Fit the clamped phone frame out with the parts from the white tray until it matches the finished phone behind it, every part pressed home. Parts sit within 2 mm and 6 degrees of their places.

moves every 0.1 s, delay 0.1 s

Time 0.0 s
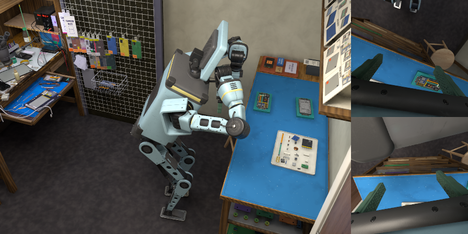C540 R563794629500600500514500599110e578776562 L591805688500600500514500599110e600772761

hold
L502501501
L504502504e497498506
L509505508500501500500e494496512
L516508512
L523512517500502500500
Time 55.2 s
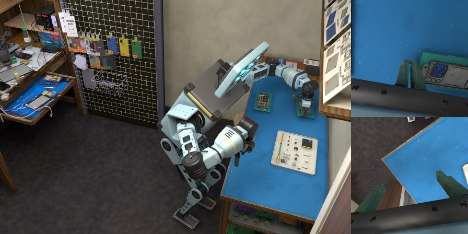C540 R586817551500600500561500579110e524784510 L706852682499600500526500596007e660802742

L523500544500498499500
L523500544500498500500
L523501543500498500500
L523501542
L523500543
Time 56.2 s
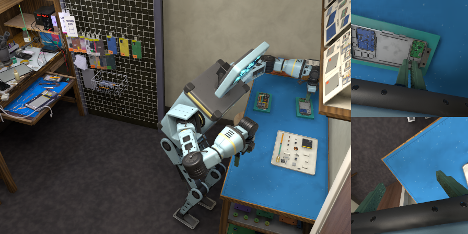C540 R586817551500600500561500579110e524784510 L727855723500600500523500597007e654800749

L501506499
L500504500
hold
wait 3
L500501500
hold
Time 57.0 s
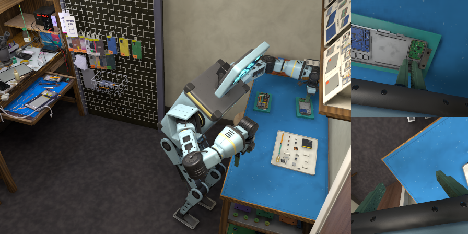C540 R586817551500600500561500579110e524784510 L727858723500600500523500597007e655801749

L500502500
L500502500
hold
L500501501
L500502501
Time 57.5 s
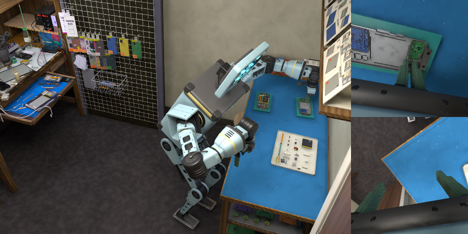C540 R586817551500600500561500579110e524784510 L727858723500600500523500597007e655801749

hold
L500501500
L500501500
L500502500
hold
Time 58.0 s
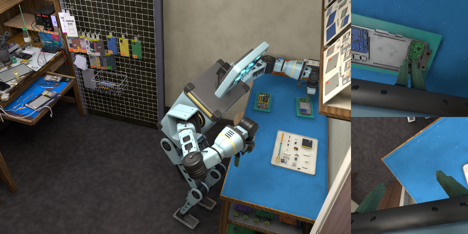C540 R586817551500600500561500579110e524784510 L727859723500600500523500597007e655801749

L500502500
hold
L501503500
L501504500
L501505499
hold
L501501500
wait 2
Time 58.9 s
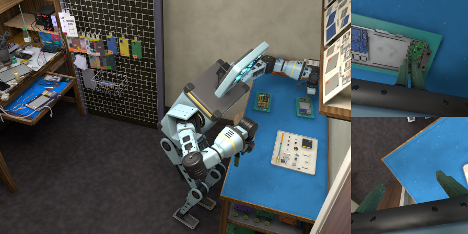C540 R586817551500600500561500579110e524784510 L727859723500600500523500597007e655801749

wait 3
L500501499
L500501499500499500505
hold
L500501499500500500500
hold
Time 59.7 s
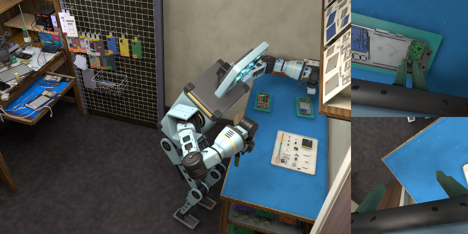C540 R586817551500600500561500579110e524784510 L727859723500600500522500597012e655801749

L500500499
L500499499
L499497500
L499494500
L500494501500500500497
L499497501
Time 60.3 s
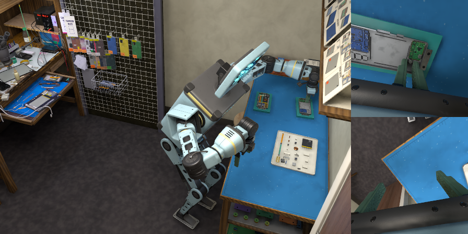C540 R586817551500600500561500579110e524784510 L727858723500600500523500597012e654801749

L498499500500500500497
hold
hold
hold
L500501500
L500502500
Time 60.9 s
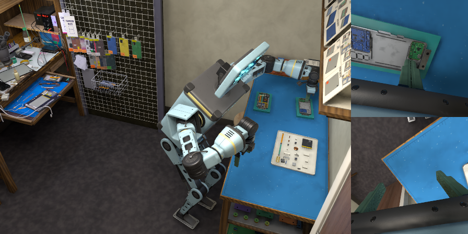C540 R586817551500600500561500579110e524784510 L726857723500600500523500597000e654800749

L500503501
L500503501
L500503500
L500502500
L500502500
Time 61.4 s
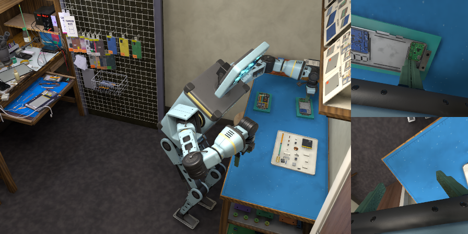C540 R586817551500600500561500579110e524784510 L726859723500600500523500597000e654801749

hold
L500502500
L500503499
hold
hold
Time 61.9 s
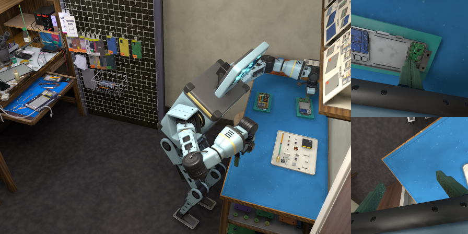C540 R586817551500600500561500579110e524784510 L726859723500600500522500597000e654801749

L500504499
L500505499
L500506499
L501501500500500500500
hold
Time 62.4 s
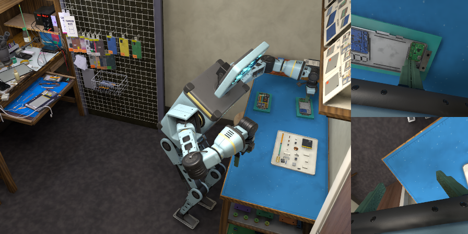C540 R586817551500600500561500579110e524784510 L726859723501600500522500597000e654801749

hold
L500501499
hold
hold
L500500499
L500496500
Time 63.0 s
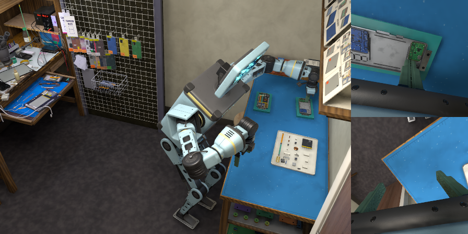C540 R586817551500600500561500579110e524784510 L727859723500600500522500597000e654801749

L499491499
L498483496
L495479490500500501522
L489485476501501503500
L484494462502502505500
